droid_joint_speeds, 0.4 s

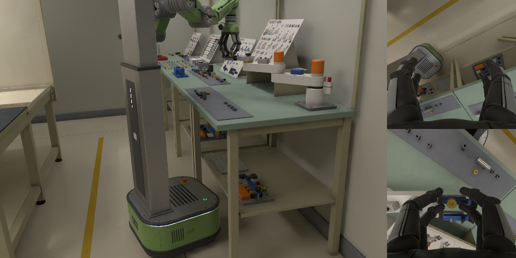R joints -29 -34 88 56 117 153 35, 377 -28 1026, -8 -3 -100, -34 94 0, 31, tips 18 -23 147, 18 24 146, -18 22 146, -18 -22 146. L joints 100 -19 50 88 105 165 -128, 22 539 992, 0 0 -100, 68 73 0, 126, tips 18 74 147, 18 -74 147, -18 -74 147, -18 74 147. Torso joints 831. Base. Camera -643 -1604 1196, 42 85 -30, 89 -46 -4

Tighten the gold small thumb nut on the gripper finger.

[-0.02, 0.01, -0.04, 0.06, -0.11, -0.07, -2.14, 0.75, 0.000, 0.000, 0.000, 0.000, 0.000, 0.000, 0.000, 0.000, 0.000, 0.000, 0.000, 0.000, 0.00, -0.02, 0.03, -0.02, 0.00, 0.00, 0.00, 0.00, 0.000, 0.000, 0.000, 0.000, 0.000, 0.000, 0.000, 0.000, 0.000, 0.000, 0.000, 0.000, -0.003, 0.000, 0.000, 0.000]
